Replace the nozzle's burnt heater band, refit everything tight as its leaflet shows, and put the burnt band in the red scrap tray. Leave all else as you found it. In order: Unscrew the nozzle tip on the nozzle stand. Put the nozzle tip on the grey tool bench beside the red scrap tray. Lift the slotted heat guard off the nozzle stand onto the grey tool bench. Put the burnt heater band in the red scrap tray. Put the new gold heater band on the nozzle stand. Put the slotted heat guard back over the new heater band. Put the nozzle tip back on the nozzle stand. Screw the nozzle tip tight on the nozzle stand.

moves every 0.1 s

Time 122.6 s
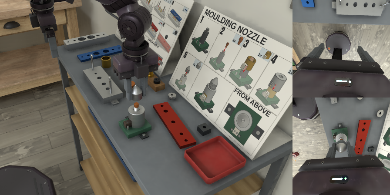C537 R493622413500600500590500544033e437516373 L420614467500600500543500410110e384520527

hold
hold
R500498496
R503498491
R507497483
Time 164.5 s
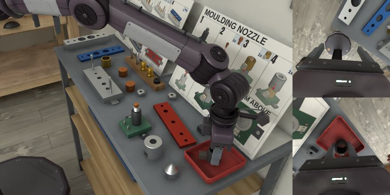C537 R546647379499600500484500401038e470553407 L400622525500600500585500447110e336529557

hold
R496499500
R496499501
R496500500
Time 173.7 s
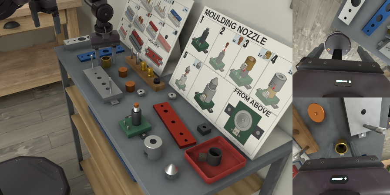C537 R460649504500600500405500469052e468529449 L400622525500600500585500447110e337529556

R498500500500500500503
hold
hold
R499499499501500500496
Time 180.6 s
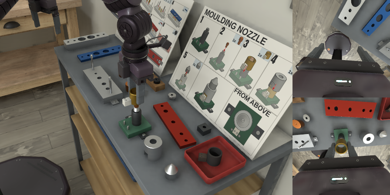C537 R493624413500600499549499413038e434511388 L400622525500600500585500447110e337529557

R499506499
R498508499
R498510500501501501500
R498509500
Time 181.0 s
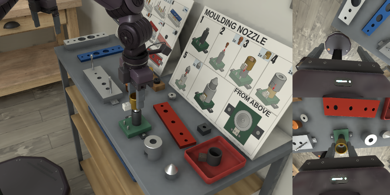C537 R493628413499600500548500412038e436513387 L400622525500600500585500447110e337529557

R499507499
R499505499
R498503499
hold
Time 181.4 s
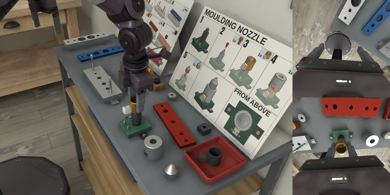C537 R493631413499600500548501412038e438515387 L400622525500600500585500447110e337529557

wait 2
R499499500
R499500500
R499501500
R499502500
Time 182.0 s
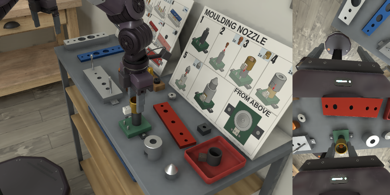C537 R493632413499600500548501412038e438515387 L400622525500600500585500447110e337529557

R498502500
R498502500
R499501500
R499502499
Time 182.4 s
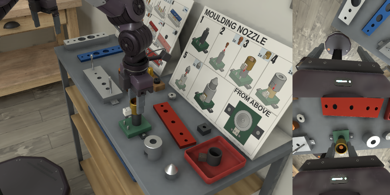C537 R493633413500600500548500412038e439516387 L400622525500600500585500447110e337529557

R498502499
R498501500
R498502500
R499503500
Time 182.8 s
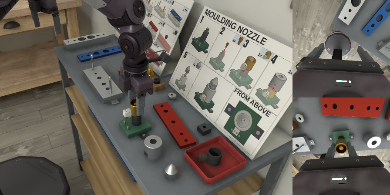C537 R493634413499600500548500412038e439516387 L400622525500600500585500447110e337529557

R499503500
R499503499
R498503499
R498503500
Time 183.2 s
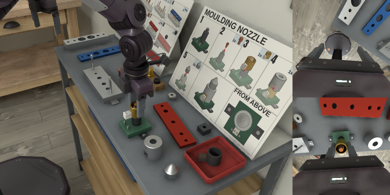C537 R493636413499600500548501412038e440517387 L400622525500600500585500447110e337529557

R498503499
R498503499
R498504499
R498504499
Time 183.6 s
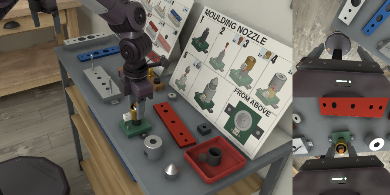C537 R493638413499600500548501412038e441518387 L400622525500600500585500447110e337529557

R498503499
R498503499
R498503499
R499504499
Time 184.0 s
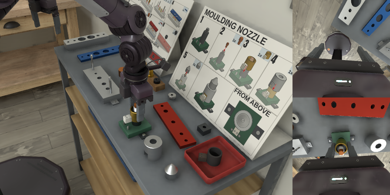C537 R493640413499600500548501412038e442519387 L400622525500600500585500447110e337529557

R499504499
R499502499
R499501499
R498502499
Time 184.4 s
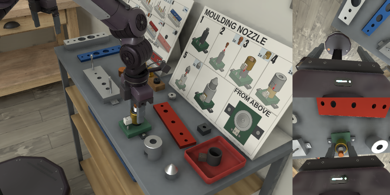C537 R493642413499600500548501412038e443520387 L400622525500600500585500447110e337529557

R498502499
R498502499
R498502500
R498501500
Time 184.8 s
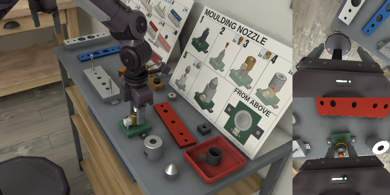C537 R493643413499600500548500412038e444521387 L400622525500600500585500447110e337529557

R498501500
hold
R498501499
hold
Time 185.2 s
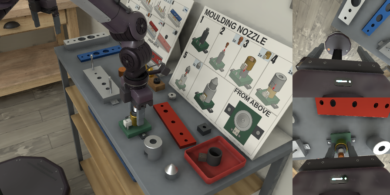C537 R493644413499600500548501412038e444521387 L400622525500600500585500447110e337529557

R499500499
R499501500
hold
R499500499
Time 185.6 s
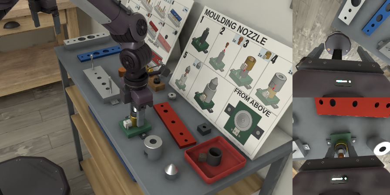C537 R493645413499600500548500412038e445522387 L400622525500600500585500447110e337529557

R499501499
R499502499
hold
R499499499
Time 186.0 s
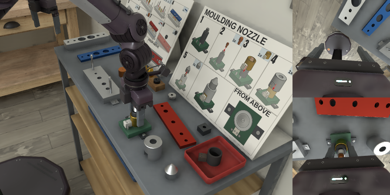C537 R493645413499600500548500412038e445522388 L400622525500600500585500447110e337529557

hold
hold
hold
hold
hold
R498500500500500500515
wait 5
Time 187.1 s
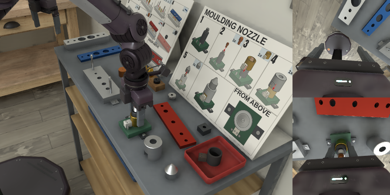C537 R493645413499600500548500412038e445522388 L400622525500600500585500447110e337529557

hold
hold
R499499500
hold
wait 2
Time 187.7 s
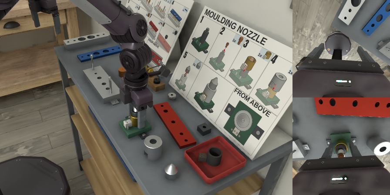C537 R493645413499600500548500412053e445522388 L400622525500600500585500447110e337529557

R499495500
R499490499500499499505
R498484500
R498479501500500500507
